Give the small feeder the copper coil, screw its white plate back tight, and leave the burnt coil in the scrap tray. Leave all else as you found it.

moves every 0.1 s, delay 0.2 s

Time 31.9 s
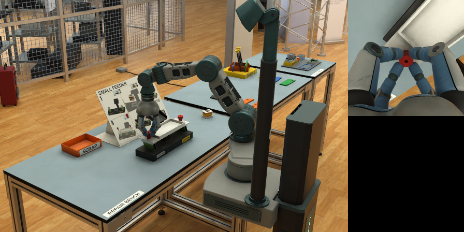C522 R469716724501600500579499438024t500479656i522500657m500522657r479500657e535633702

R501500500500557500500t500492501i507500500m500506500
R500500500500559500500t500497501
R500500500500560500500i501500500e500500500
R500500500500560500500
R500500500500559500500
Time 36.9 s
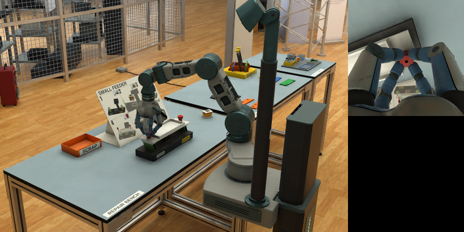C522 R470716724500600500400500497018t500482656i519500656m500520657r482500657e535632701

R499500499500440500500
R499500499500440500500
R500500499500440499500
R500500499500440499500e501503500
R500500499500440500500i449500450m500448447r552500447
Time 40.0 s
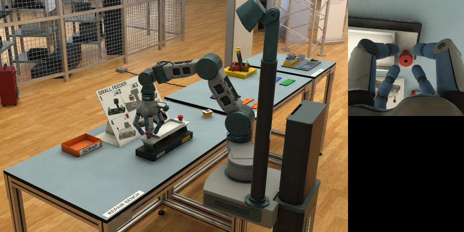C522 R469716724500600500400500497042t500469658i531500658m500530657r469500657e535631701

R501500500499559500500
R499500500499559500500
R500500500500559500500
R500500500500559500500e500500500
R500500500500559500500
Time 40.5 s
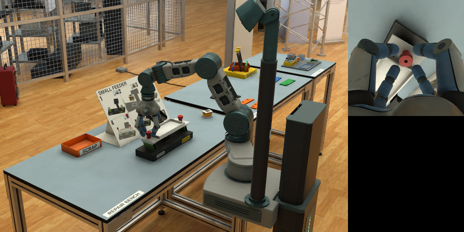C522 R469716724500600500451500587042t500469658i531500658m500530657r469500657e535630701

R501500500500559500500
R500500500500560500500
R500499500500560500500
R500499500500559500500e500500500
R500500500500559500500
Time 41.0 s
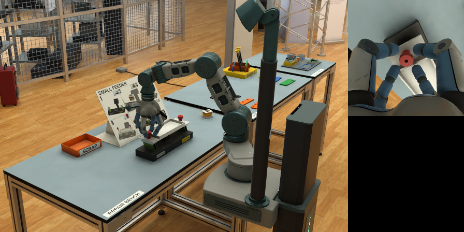C522 R469716724500600500555500584042t500469658i531500658m500530657r469500657e534629700

R500500500500559500500
R500500500500555500500
R500500500501535500500
R500500500500514500500
R500500500500502500500
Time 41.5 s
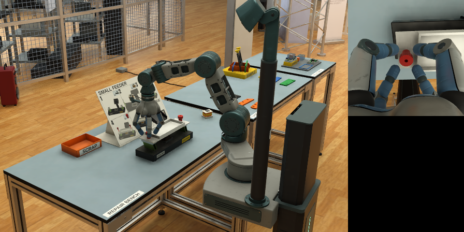C522 R469716724500600500600500497042t500469658i531500658m500530657r469500657e534628700

hold
hold
Rt500513500i487500500m500489501r511500501
R500501500500498500500
R500501500500496500500t500509499i488500499m500488500r512500500
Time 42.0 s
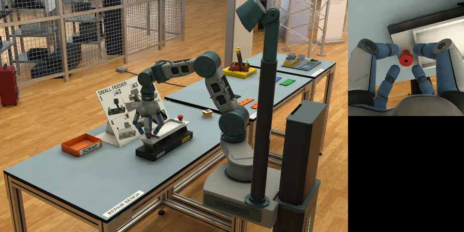C522 R470716724500600500600500492041t500470658i530500658m500530657r470500657e534628700

R500501500500491500500t500502499i494500499m500494499
R500500499500472500500t500509496i489500495m500489495r510500495
R500499500500452500500t500522489i471500483m500472483r528500483
R500499500500442500500t500531480i457500467m500458468r541500468e503504502
R500499500500440500500t500530480i457500467m500458468r541500469
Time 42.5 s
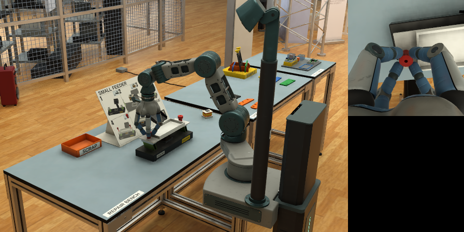C522 R469716724500600500598500521022t500480658i521500658m500521658r480500658e534629700

R500498500500440500500t500529481i459500468m500459469r539500470
R500498500500440500500i458500468m500458468r540500469
R500498500500440500500t500530480i457500466m500457466r541500467
R500498500500440500500
R500498500500440500500
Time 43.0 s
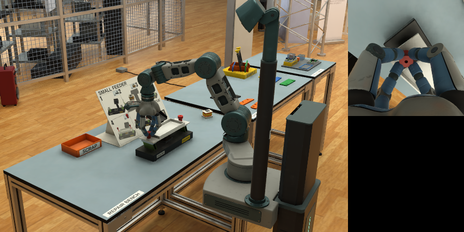C522 R469716724500600501526499597019t500482657i519500657m500520658r481500657e534630700

R500498500499440500500e502504503
R500498500499440500500
R500498500500440500500
R499498500500441500500
R499498500500441500500
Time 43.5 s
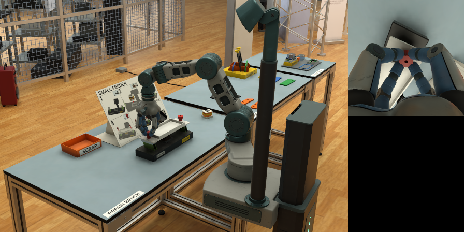C522 R470716724500600500426500567019t500482657i519500657m500520658r481500657e535631701

R499498500500440500500i456500465m500456465r542500467
R499498500500440500500
R499499500500440500500e501504501
R499499499501440500500
R499499499501440500500
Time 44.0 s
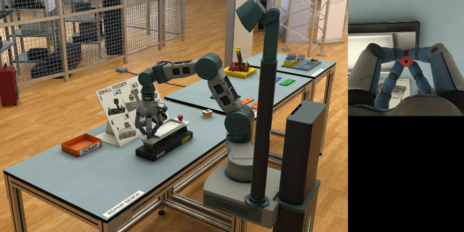C522 R470716724500600499406500465019t500482657i519500657m500520657r481500657e535632702

R499499499500440500500
R500499499500440500500
R500499499500440500500
R500499499500440500500e501504501
R500499499500440500500
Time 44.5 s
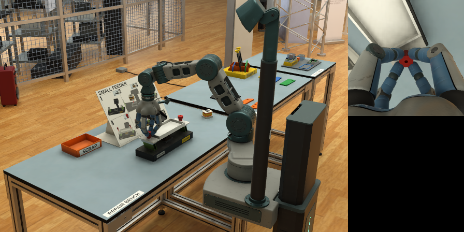C522 R470716724500600500488500401019t500482657i519500657m500520657r481500657e535632702

R500499499500440500500
R500499500500444500500
R500497500500464500500
R501494499
R500495500m501456464
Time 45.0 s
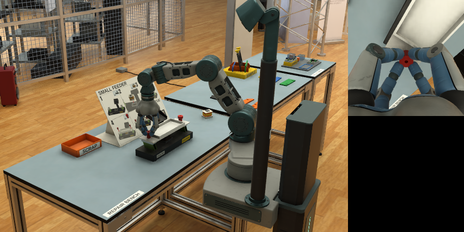C522 R469716724501600500579499439019t500482657i519500657m500520658r481500657e536633702

R500498500t500526485i461500472m501461472r537500474
Rt500522488i466500477m501466477r531500479
R500500500500500500500m501466477
Rm501466478
R500495499500502500500t500522488i467500478m501467478r531500480
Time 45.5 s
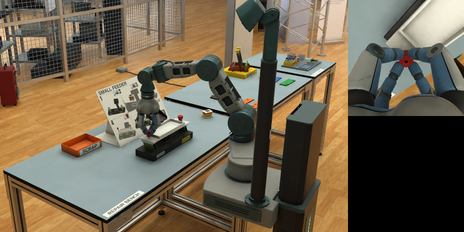C522 R469714724500600500582500443019t500482657i519500657m500520658r481500657e536633701

R499485498500506500500m501467478
R497486495500519500500t500521488m501467478
R494499490500536500500m502467478
R492511486500548500500t500524486i464500474m501463474r534500476
R491515484500552500500t500527484i460500470m501460470r538500472e493505496
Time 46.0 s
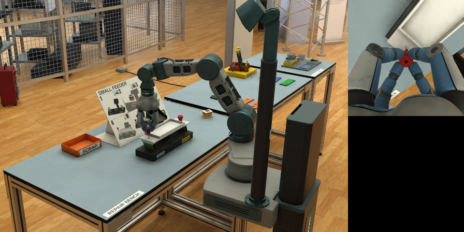C522 R469710722500600500569500428019t500481657i519500657m500520658r481500657e536631700

R492516484500553500500t500530481i457500466m501457465r542500468
R492516485500553500500m501457465
R491517484500553500500t500529481m501457465r541500468
R491516484500554500500m501457466
R492516485500554500500m501457466
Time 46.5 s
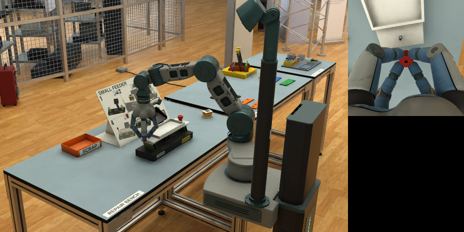C522 R464718714500600500482500402019t500482657i519500657m500520657r481500657e531633698

R491516485500553501500i456500465m501456465r542500467
R491516484500553501500t500530481i456500464m502456464e492506495
R492515485500553500500m502456464
R492516485499553500500m502456464
R491517485499553500500m502456464
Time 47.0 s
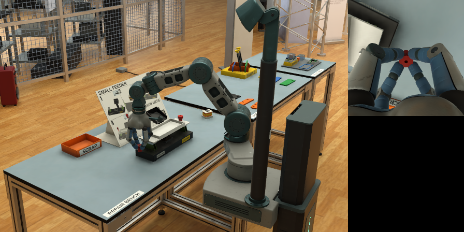C522 R459727706500600501408500460019t500482657i519500657m500520657r481500657e525635695

R492519486500548501500m502456464
R495523490500537500500m502456464
R497524493500524500500m502456464
R499520497m502456464
R500512499t501529481m502456464
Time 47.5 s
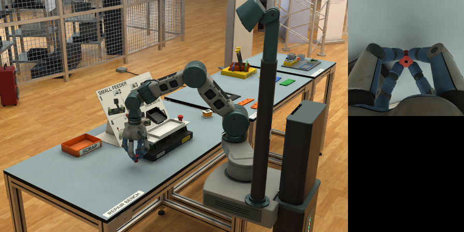C522 R456737699500600500408500540019t500482657i519500657m500520657r481500657e518639693

Rt501527483i459499468m502458467r539499470
Rt501522488i465499476m502465475r533499478
Rt501526485i461499471m502461470r537499473
R500501500500500500500t501529482i457499466m502457465r541499468
Rt501530481i456499464m502456463r543499466
Rt500523487i464499475m502464475r534499477
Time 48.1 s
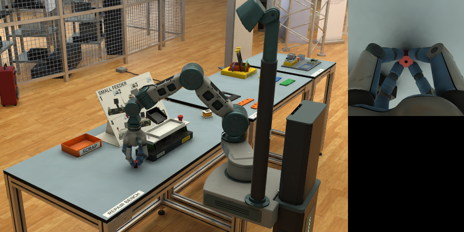C522 R456742699500600500411500545019t500482657i519500657m500519657r481500657e517639693

Rt500508496i487500493m501487493r513500494
R500501500500500500500t500499500i501500500m500501500r499500500
Rt500497500i503500500m500503500r497500500
Rt500495500i505500500m500505500r495500500
Rt500489500i511500500m500511500r489500500
Rm500509500
Rt500494500i506500500m500505500r494500500
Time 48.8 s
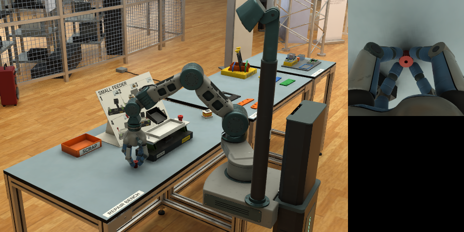C522 R456742698500600500411500545028t500477657i523500658m500524658r477500657e517640693

Rt500499500r499500500
hold
R500498501
R500488501
R502476501500503500500e512494500
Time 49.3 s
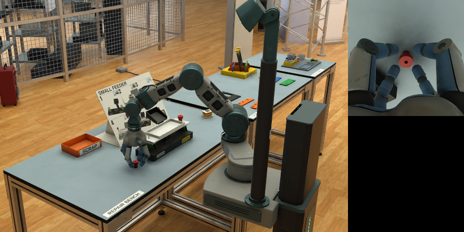C522 R456742699500600500411500545043t500469658i531500658m500531658r469500658e518639693

R511466502500514500500
R522462506500527500500
R530461510500537500500
R534462514500542500500
R535468520499546500500
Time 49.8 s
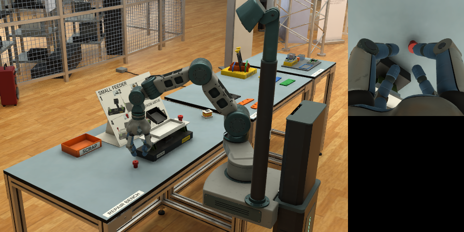C522 R464725701499600501431499572042t500469658i531500658m500531658r470500658e530632693

R536475527499548499500
R535483535499548499500
R533489540500546499500
R532494543500545499500
R530498544500544499500
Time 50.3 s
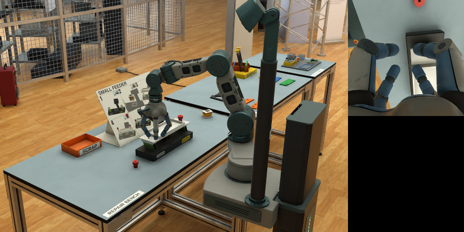C522 R482712717499600500509500600042t500469658i531500658m500531658r470500658e548625697

R529499545500543500500e515503513
R529500545500542500500
R528499546500542500500
R524499547501543500500
R521498548501543499500
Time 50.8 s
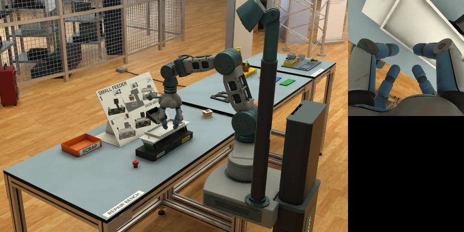C522 R497712741500600499578501563042t500469658i531500658m500531658r470500658e556626703

R518497550500544500500
R514496551500544500500
R510495550501542500500
R506495542501535499500e491513523
R503496532501526500500
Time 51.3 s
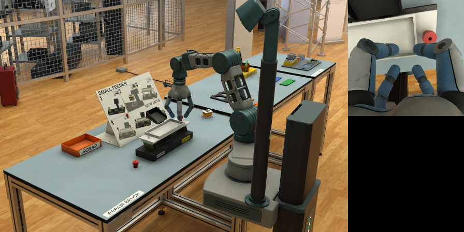C522 R506710767500600499599500488042t500469658i531500658m500531658r470500658e553630715

R501498518501514500500
hold
hold
R500499499
R501499500500500500500
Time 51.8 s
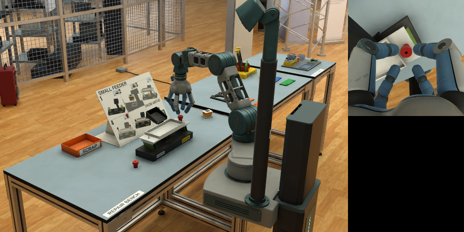C522 R507709776500600500593500464042t500469658i531500658m500531658r470500658e551633720

R500500500
hold
R500505500500504500500
R500513500500511500500
R500518500500516500500
R500518500500517500500
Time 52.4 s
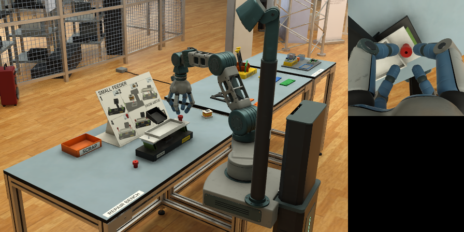C522 R507710776500600500592500460042t500469658i531500658m500531658r470500658e551633720

R500512500500513500500
R500505500500507500500
hold
hold
R501501500500499500500t500506500i493500500m500494500r506500500
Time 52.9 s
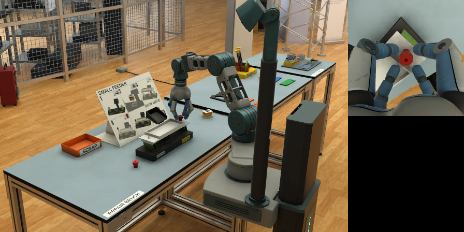C522 R507716776500600499581499441042t500469658i531500658m500531658r470500658e550634721

R500501500500498500500t500512500i487500500m500488500r512500500
R500501500500496500500t500512500i487500500m500488500r512500500
R500501500501491500500t500505498i492500497m500492497r508500497
R500501499500474500500t500517490i474500484m500474485r526500485
R500501499500455500500t500530478i456500464m500457465r543500465
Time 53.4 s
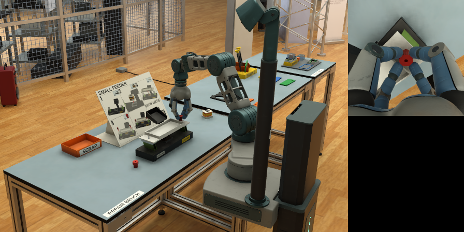C522 R507717776500600500585500447024t500479658i521500658m500521658r479500658e550634721

R500500500500445500500t500534475i452500457m500454459r547500458
R500499499500444500500t500536472i449500450m500451452r550500451e504505501
R500498499500444500500m500451452
R500498499500444500500t500535473
R500498499500444500500
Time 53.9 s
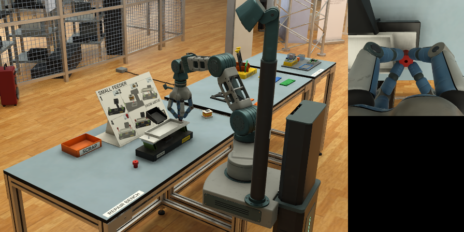C522 R507717776501600500593499536019t500481655i519500656m500519656r482500656e551636721

R500498499499443500500
R500499499499443500500
R500499499499444500500e504504501
R500498499500444500500
R500499499500444500500
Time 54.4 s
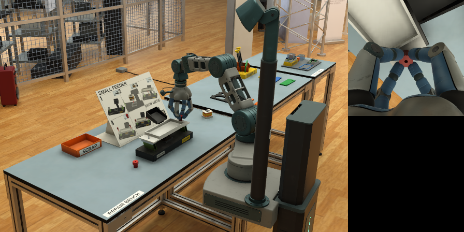C522 R507717776500600500517500598019t500481655i519500656m500519656r481500656e552637721

R500499499499444500500
R500499499499447500500
R500499499500466500500e502504501
R500499499500487500500
hold
